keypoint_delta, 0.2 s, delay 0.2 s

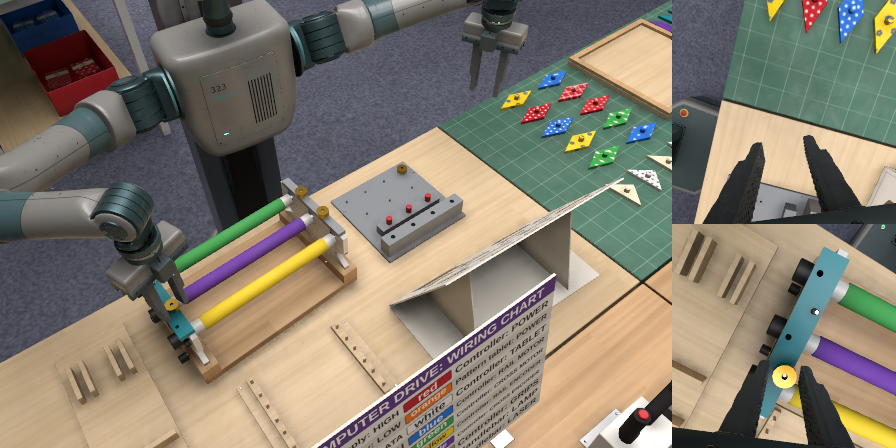R -349 877 566, 0 100 0, 56 0 83, 34. L 303 842 1122, 0 100 0, 86 0 -51, 45. Base. Camera 1902, -4 76 65, 100 6 0

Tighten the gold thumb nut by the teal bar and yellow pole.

R501501500518499529479499473 L500500500500500500500500500 B500500500
